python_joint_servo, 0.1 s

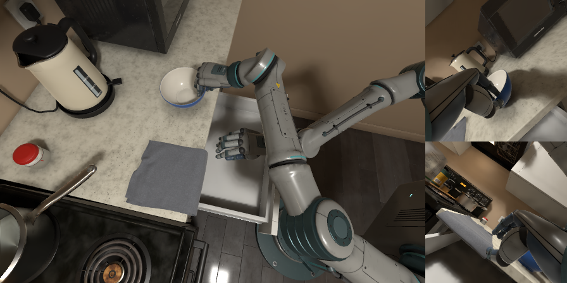R joints 111 5 65 92 -18 37 -62, 560 272 945, 46 58 -67, 42 52 74, 30, tips 15 25 122, 21 70 123, 4 70 123, -12 70 119, -28 73 108. L joints 112 23 71 62 -93 -81 95, 762 174 982, 24 10 -96, -86 -43 -27, 0, tips 16 -41 121, 20 -57 122, 1 -51 123, -13 -51 119, -28 -53 107. Torso joints 672. Camera 461 439 1480, 27 -29 -92, -66 -75 5
right.servo_j([1.929, 0.081, 1.127, 1.603, -0.320, 0.641, -1.082])
right.gripper.move(0.030)
right.move_thumb(0.015, 0.025, 0.122)
right.move_index(0.021, 0.070, 0.123)
right.move_middle(0.004, 0.070, 0.123)
right.move_ring(-0.012, 0.070, 0.119)
right.move_little(-0.028, 0.073, 0.108)
left.servo_j([1.959, 0.408, 1.241, 1.090, -1.620, -1.418, 1.660])
left.gripper.move(0.000)
left.move_thumb(0.016, -0.041, 0.121)
left.move_index(0.020, -0.057, 0.122)
left.move_middle(0.001, -0.051, 0.123)
left.move_ring(-0.013, -0.051, 0.119)
left.move_little(-0.028, -0.053, 0.107)
torso.move(0.672)

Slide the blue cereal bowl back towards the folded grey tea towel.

right.servo_j([1.928, 0.080, 1.126, 1.603, -0.321, 0.643, -1.083])
right.gripper.move(0.031)
right.move_middle(0.004, 0.070, 0.122)
left.servo_j([1.986, 0.468, 1.227, 1.158, -1.598, -1.494, 1.742])
left.move_thumb(0.018, -0.070, 0.105)
left.move_index(0.020, -0.044, 0.117)
left.move_middle(0.005, -0.039, 0.116)
left.move_ring(-0.012, -0.047, 0.118)
